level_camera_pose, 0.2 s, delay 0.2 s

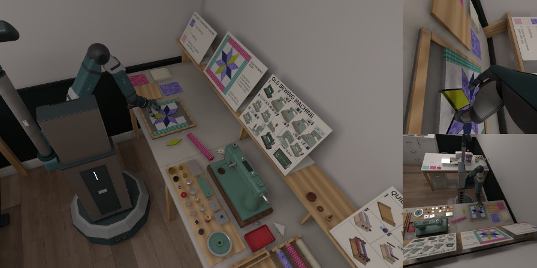R -210 1206 1219, 44 88 -15, 36 -3 93, 37, tips 15 11 125, 15 83 126, 6 43 74. Base. Camera 1247, 5 75 66, 100 -7 0
R448802555544588485536497593037t500500500i500500500m500500500 B500500500

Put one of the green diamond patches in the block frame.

R445800552535593490551490585041t500497500i500502500
